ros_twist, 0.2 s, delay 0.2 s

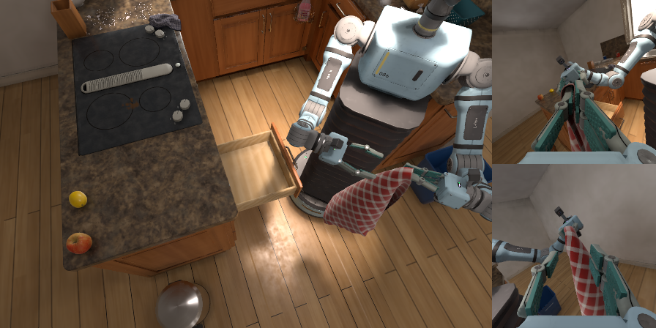R 448 15 1261, -4 100 -6, 94 2 -34, 55. L 440 106 1280, 0 -100 0, -95 0 -31, 2. Camera 923 -159 1970, -39 -20 -90, -45 89 0

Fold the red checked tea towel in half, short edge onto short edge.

right_twist: {linear: {x: 0.002, y: 0.049, z: 0.002}, angular: {x: 0.00, y: 0.05, z: 0.03}}
right_gripper: {position: 0.055}
left_twist: {linear: {x: 0.000, y: 0.000, z: 0.000}, angular: {x: 0.00, y: 0.00, z: 0.00}}
left_gripper: {position: 0.000}
